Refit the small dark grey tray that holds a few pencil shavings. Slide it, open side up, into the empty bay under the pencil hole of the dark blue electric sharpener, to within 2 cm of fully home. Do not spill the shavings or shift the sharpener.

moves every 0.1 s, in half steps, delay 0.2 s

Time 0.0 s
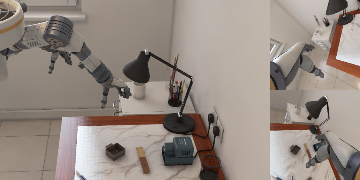C532 R484722601501600500563500577096t515488623i521606624m504606625r487607622l472604602e443624547 L418720662499600500437499423097t515512623i521394624m504394625r487393622l472396602e349705669

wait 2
Ri501500500r500489501l500498501
Ri502500500m501500500r500458494l502476507
Ri502500500m502500500r502437467l506446496
Rm502500500r503451448l507440468
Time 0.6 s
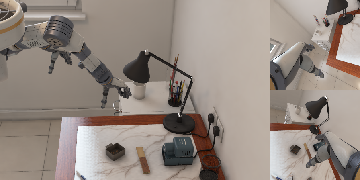C532 R484722601501600500563500577096t515488623i522605624m504606625r487599622l472602604e443624547 L418720662499600500437499423097t515512623i521394624m504394625r487393622l472396602e349705669

Rl505463455
Rl501490466
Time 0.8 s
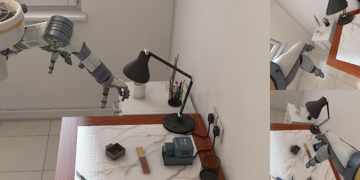C532 R484722601501600500563500577096t515488623i523605624m505606625r489549601l476561605e443624547 L418720662499600500437499423097t515512623i521394624m504394625r487393622l472396602e349705669

Rl500500486
Rr500500495l500501494
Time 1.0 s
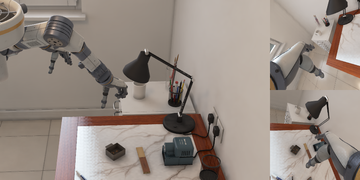C532 R484722601501600500563500577096t515488623i523606624m506606625r490540572l479537570e443624547 L418720662499600500437499423097t515512623i521394624m504394625r487393622l472396602e349705669

R497498505505502497500 L491498506
R490494515513504493500r500500498 L479496516
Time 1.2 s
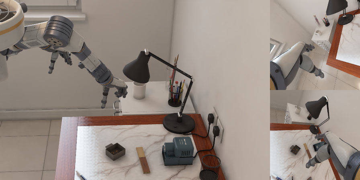C532 R484722601501600500563500577096t515488623i523606624m506606625r490540570l478538562e443624547 L418720662499600500437499423097t515512623i521394624m504394625r487393622l472396602e349705669

R483492523518506489500r500500499 L470496520
R482490527519506487500e478552450 L468496521
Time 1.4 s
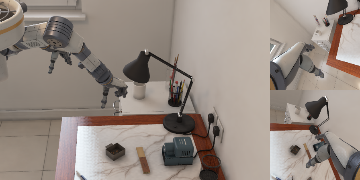C532 R484722602503600503564496577096t515488623i523606624m506606625r490540567l479539560e441628542 L416719663499600500436499423097t515512623i521394624m504394625r487393622l472396602e347705670

R486486535515510479500e487546468 L451494536
R491478544512518468500 L426492557
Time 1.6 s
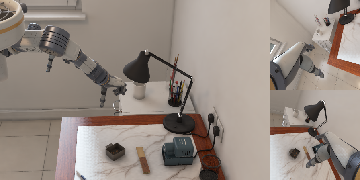C532 R482721605507599509566488574096t515488623i523606624m506606625r490540567l479539560e439634536 L413719665499600500436500423097t515512623i521394624m504394625r487393622l472396602e344706672

R498468548500522461500 L417490561
R505464542480522464500 L422490556
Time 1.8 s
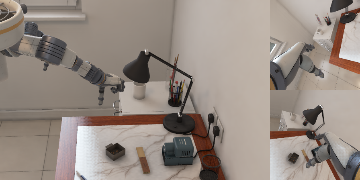C532 R481719609517598514568478570096t515488623i523606624m506606625r490540566l479539560e439639534 L407718670499600500436500423097t515512623i521394624m504394625r487393622l472396602e336706675

R506470531462518473500 L439490545
R501472527454514481500 L455494535
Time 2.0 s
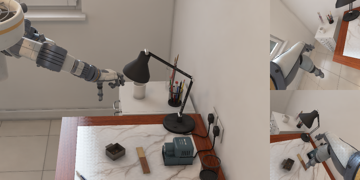C532 R481715614532594510570469565096t515488623i523606624m506606625r490540566l479539560e442644536 L398717676500600500436500423097t515512623i521394624m504394625r487393622l472396602e327706678

R489470528449508487500 L473496522
R479472530448504491500
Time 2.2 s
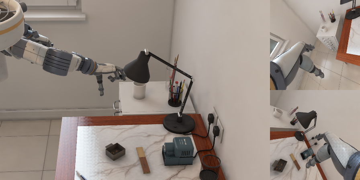C532 R482712617540591493571473565096t515488623i523606624m506606625r490540566l479539560e446653542 L392716681500600500436500423097t515512623i521394624m504394625r487393622l472396602e321705680

R475474529451500494500
R476478527458498497500e525544588
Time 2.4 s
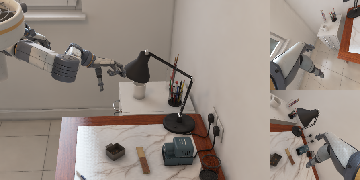C532 R480709620544587475572483567096t515488623i523606624m506606625r490540566l479539560e451662550 L389716683500600500436499423097t515512623i521394624m504394625r487393622l472396602e319705680

R480484518470498497500 L500500500e500496506
hold
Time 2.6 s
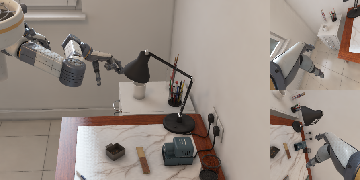C532 R478706622545581461572494570096t515488623i523606624m506606625r490540566l479539560e454668560 L389716683499600500436499423097t515512623i521394624m504394625r487393622l472396602e320705680

R500500500498500501500
hold
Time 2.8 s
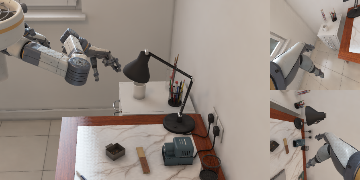C532 R476704624545576454571500570096t515488623i523606624m506606625r490540566l479539560e454669563 L389716683499600500437499423097t515512623i521394624m504394625r487393622l472396602e319704681

hold
R500502500 L500504500
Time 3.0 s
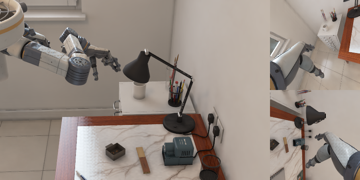C532 R476704624545577454571500570096t515488623i523606624m506606625r490540566l479539560e454669563 L389716683499600500437499423097t515512623i521394624m504394625r487393622l472396602e319704681

R500508500e500510500 L500508500e500508500
R500516500e500518500 L500516500e500518500
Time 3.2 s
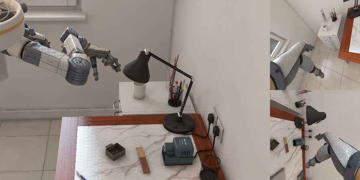C532 R476704624545577454571500570096t515488623i523606624m506606625r490540566l479539560e454669563 L389716683499600500437499423097t515512623i521394624m504394625r487393622l472396602e319705681

R500524500e500524500 L500524500e501524502
R500530500e500530500 L500530500e501532502
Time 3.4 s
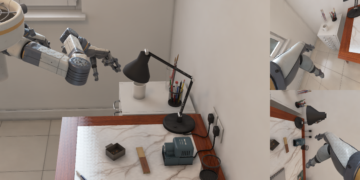C532 R476706624545577454571500570096t515488623i523606624m506606625r490540566l479539560e454671563 L389717683499600500437499423097t515512623i521394624m504394625r487393622l472396602e319706681

R500538500e500538500 L500536500e500538500
R500544500e500542500 L500544500e498542499
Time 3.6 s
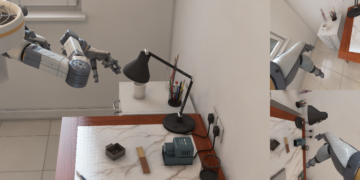C532 R476709624545577454571500570096t515488623i523606624m506606625r490540566l479539560e454674563 L389720683499600500437499423097t515512623i521394624m504394625r487393622l472396602e319710681

R500550500e499544498 L500550500e493544498
R500550500e499544498 L500550500e493544498
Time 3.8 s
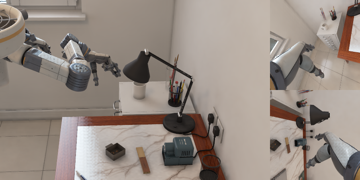C532 R476713624545577454571500570096t515488623i523606624m506606625r490540566l479539560e454678563 L389724683499600500436499423097t515512623i521394624m504394625r487393622l472396602e319714681

R500542500e500542500 L500542500e498542499
R500540500e500542500 L500540500e500540500
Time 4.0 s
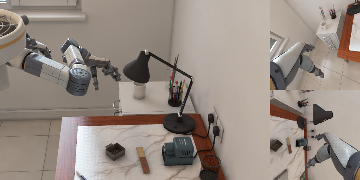C532 R476719624545577454571500570096t515488623i523606624m506606625r490540566l479539560e454683563 L389730683499600500436499423097t515512623i521394624m504394625r487393622l472396602e318719681

R500538500e500540500 L500538500e500538500
R500540500e500540500 L500540500e500540500
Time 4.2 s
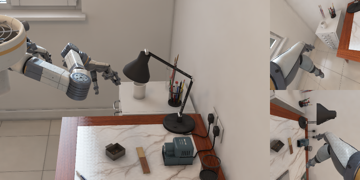C532 R476723624545577454571500570096t515488623i523606624m506606625r490540566l479539560e454688563 L389735683499600500437499423097t515512623i521394624m504394625r487393622l472396602e318723680

R500544500e500540500 L500542500e500542500
R500540500e500540500 L500540500e500540500
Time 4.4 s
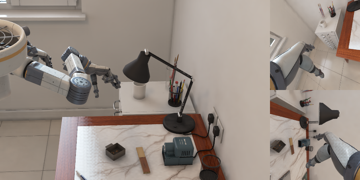C532 R476728624545577454571500570096t515488623i523606624m506606625r490540566l479539560e454692563 L389739683499600500436499423097t515512623i521394624m504394625r487393622l472396602e318728680

R499538498e500538500 L500538500e500540500
R500540500e500540500 L500540500e500540500
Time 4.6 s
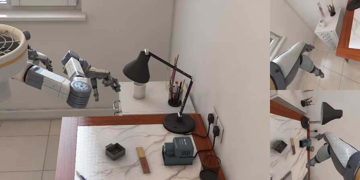C532 R476733624545577454571500570096t515488623i523606624m506606625r490540566l479539560e454697563 L389744683499600500436499423097t515512623i521394624m504394625r487393622l472396602e318732680

R500540500e500540500 L500540500e500540500
R500540500e500540500 L500540500e500540500
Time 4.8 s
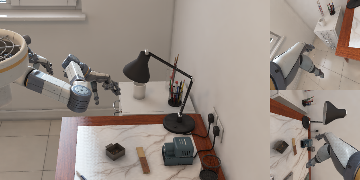C532 R476737624545577454571500570096t515488623i523606624m506606625r490540566l479539560e454701563 L389748683499600500437499423097t515512623i521394624m504394625r487393622l472396602e318737680

R500538500e500540500 L500538500e501540502
R500538500e500540500 L500538500e502540501
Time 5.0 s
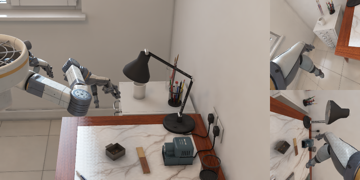C532 R476741624545577454571500570096t515488623i523606624m506606625r490540566l479539560e454705563 L389752683499600500436499423097t515512623i521394624m504394625r487393622l472396602e318741680

R500540500e500540500 L500540500e500540500
R500542500e500542500 L500542500e500542500
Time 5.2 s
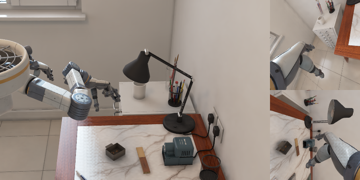C532 R476745624545577454571500570096t515488623i523606624m506606625r490540566l479539560e454710563 L389757683499600500436499423097t515512623i521394624m504394625r487393622l472396602e318745681

R500542500e500542500 L500542500e500542500
R500540500e500540500 L500540500e500540500
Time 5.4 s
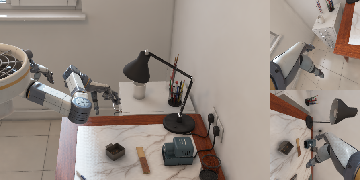C532 R476750624545577454571500570096t515488623i523606624m506606625r490540566l479539560e454714563 L389761683499600500436499423097t515512623i521394624m504394625r487393622l472396602e318750680

R500538500e500538500 L500538500e500538500
R500540500e500540500 L500540500e500540500
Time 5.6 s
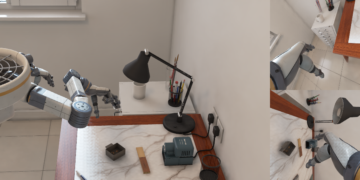C532 R476755624545577454571500570096t515488623i523606624m506606625r490540566l479539560e454719563 L389766683499600500437499423097t515512623i521394624m504394625r487393622l472396602e318754680

R500542500e500542500 L500542500e500542500
R500542500e500542500 L500542500e500542500
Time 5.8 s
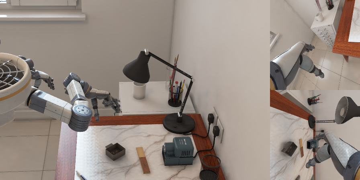C532 R476759624545577454571500570096t515488623i523606624m506606625r490540566l479539560e454723563 L389770683499600500436499423097t515512623i521394624m504394625r487393622l472396602e318759680

R500540500e500542500 L500540500e500542500
R500540500e500540500 L500538500e502540499
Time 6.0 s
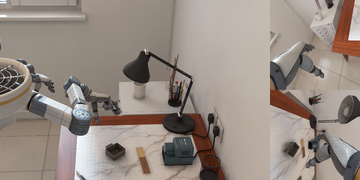C532 R476764624545577454571500570096t515488623i523606624m506606625r490540566l479539560e454728563 L389775683499600500436499423097t515512623i521394624m504394625r487393622l472396602e318764680

R500542500e500540500 L500540500e500540500
R500540500e500540500 L500540500e500540500
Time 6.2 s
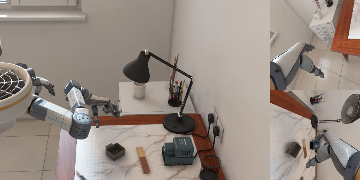C532 R476768624545577454571500570096t515488623i523606624m506606625r490540566l479539560e454732563 L389779683499600500437499423097t515512623i521394624m504394625r487393622l472396602e318768680

R500540500e500540500 L500540500e500540500
R500536500e500538500 L500538500e500538500
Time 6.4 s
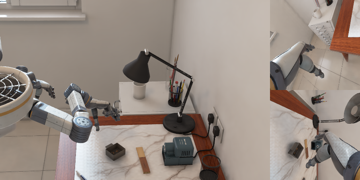C532 R476773624545577454571500570096t515488623i523606624m506606625r490540566l479539560e454737563 L389784683499600500436499423097t515512623i521394624m504394625r487393622l472396602e318773680

R500538500e500538500 L500540500e500538500
R500540500e500540500 L500540500e500540500
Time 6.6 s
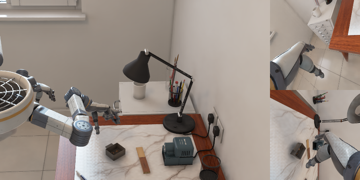C532 R476777624545577454571500570096t515488623i523606624m506606625r490540566l479539560e454741563 L389788683499600500437499423097t515512623i521394624m504394625r487393622l472396602e318777680

R500534500e500538500 L500534500e504538501
R500526500e502534499 L500526500e507536504
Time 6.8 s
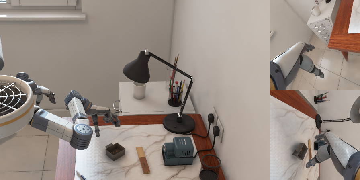C532 R476781624545577454571500570096t515488623i523606624m506606625r490540566l479539560e454745563 L389793683499600500436499423097t515512623i521394624m504394625r487393622l472396602e318781680

R500520500e502526499 L500520500e507528504
R500512500e500514500 L500512500e502516501
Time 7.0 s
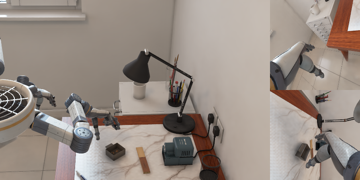C532 R476785624545577454571500570096t515488623i523606624m506606625r490540566l479539560e454749563 L389796683499600500437499423097t515512623i521394624m504394625r487393622l472396602e319785681

hold
hold
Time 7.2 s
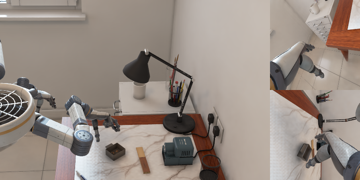C532 R476786624545577454571500570096t515488623i523606624m506606625r490540566l479539560e454751563 L389798683499600500437499423097t515512623i521394624m504394625r487393622l472396602e320787681

R513522486500502500500
R524542475
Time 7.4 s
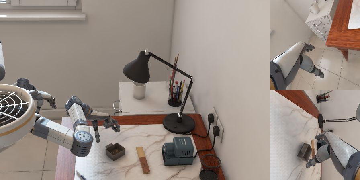C532 R476786624545577454571500570096t515488623i523606624m506606625r490540566l479539560e454751563 L389798683499600500436499423097t515512623i521394624m504394625r487393622l472396602e320787681

R526550472500502500500
R521552478500502500500
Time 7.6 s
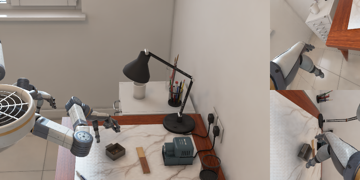C532 R478790622545577454572500570096t515488623i523606624m506606625r490540566l479539560e453750560 L389798683499600500436499423097t515512623i521394624m504394625r487393622l472396602e319787681

R514546484500502500500
R508534490
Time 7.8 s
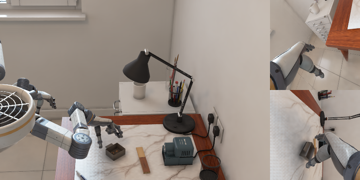C532 R481795619544576453572500569096t515488623i523606624m506606625r490540566l479539560e452751557 L389798683499600500436499423097t515512623i521394624m504394625r487393622l472396602e319787681

R503518495
hold
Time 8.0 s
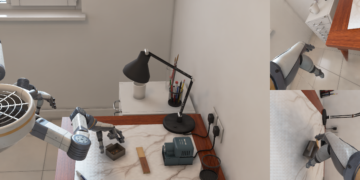C532 R482800617544577453573500569096t515488623i523606624m506606625r490540566l479539560e452751557 L389798683499600500436499423097t515512623i521394624m504394625r487393622l472396602e319787681

hold
hold
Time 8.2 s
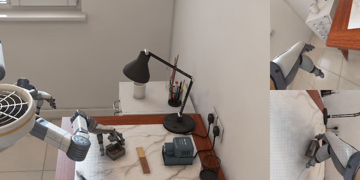C532 R482801617544577453573500569096t515488623i523606624m506606625r490540566l479539560e452751556 L389798683499600500436499423097t515512623i521394624m504394625r487393622l472396602e319787681

Rt500511501i500485501m500488500
hold
Rt500513501i500488500m500488500
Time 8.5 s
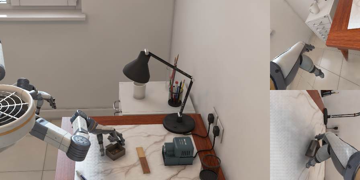C532 R482801617544577453573500569096t515491624i523601625m506603625r490540566l479539560e452751556 L389798683499600500436499423097t515512623i521394624m504394625r487393622l472396602e319787681

Rt500512500m500488500
Rt500505500i500495500m500494500
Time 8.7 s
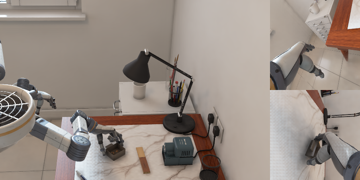C532 R482801617544577453573500569078t515500624i523590625m506594625r490540566l479539560e452751556 L389798683499600500436499423097t515512623i521394624m504394625r487393622l472396602e319787681

Rt500499500i501500500m500495500
Rt500505500i500498500m500499499
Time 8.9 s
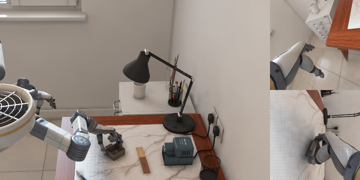C532 R482801617544577453573500569071t515503624i523589625m506589626r490540566l479539560e452751556 L389798683499600500436499423097t515512623i521394624m504394625r487393622l472396602e319787681

Rt500512500i500496500m500497499r500500498l501500498
Rt500516500i500494500m500496499r500500497
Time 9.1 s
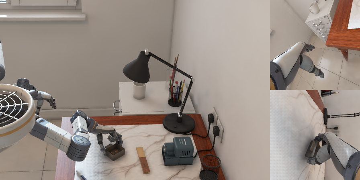C532 R482801617544577453573500569072t515502624i524589625m506588625r490540566l479539560e452751556 L389798683499600500436499423097t515512623i521394624m504394625r487393622l472396602e319787681

Ri500493500m500494500r500500497l501500497
Rt501514500i499491500m500492500r500500497
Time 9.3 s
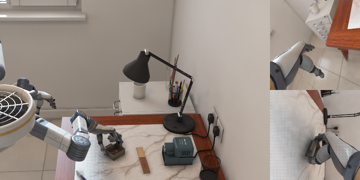C532 R482801617544577453573500569070t515504624i524589625m506589625r490540565l479539558e452751556 L389798683499600500436499423097t515512623i521394624m504394625r487393622l472396602e319787681

Rr500500497l501500497
Rr500500497
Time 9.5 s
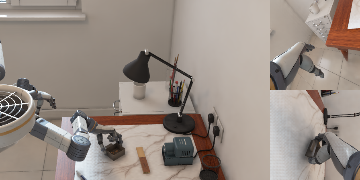C532 R482801617544577453573500569070t515504624i524589625m506589625r490540563l479539557e452751556 L389798683499600500436499423097t515512623i521394624m504394625r487393622l472396602e319787681

hold
Rt500515500i500492500r500500497l500500498
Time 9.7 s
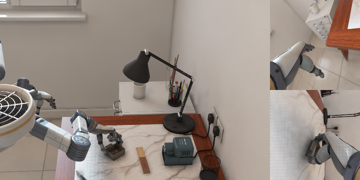C532 R482801617544577453573500569070t515504624i523588625m506589625r491539561l480539555e452751556 L389798683499600500436499423097t515512623i521394624m504394625r487393622l472396602e319787681

hold
hold
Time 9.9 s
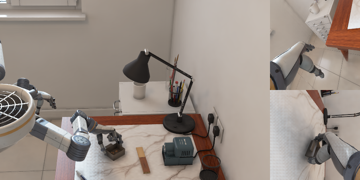C532 R482801617544577453573500569070t515504624i524588625m506589625r491539560l479539554e452751556 L389798683499600500436499423097t515512623i521394624m504394625r487393622l472396602e319787681

R502482499r499501498l500501499
R506460498500498500500
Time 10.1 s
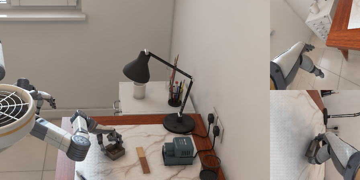C532 R482801617544577453573500569070t515504624i524588625m506589625r491539558l479539553e452751556 L389798683499600500436499423097t515512623i521394624m504394625r487393622l472396602e319787681

R515436494500488500500
R527420487500478500500t501515500r500502499l500501499
